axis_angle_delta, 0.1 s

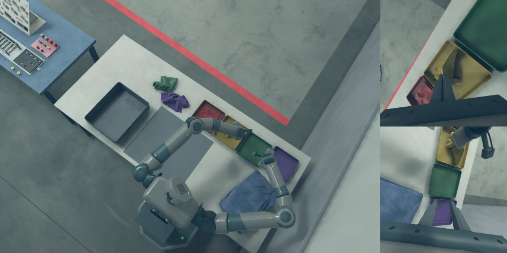R 663 -320 1066, 37 3 -93, 93 6 37, 40. L 771 -37 908, 36 22 -91, -59 -70 -40, 3. Base. Camera -78 -116 2976, 30 16 -94, 58 -81 5

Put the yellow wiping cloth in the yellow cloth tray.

right position: 0.0 0.0 0.0
left position: -1.7 -1.5 -0.3; rotation: 0.90 -0.42 -0.13 2.1; gripper: 0.0
base: 0.0 0.0 0.0
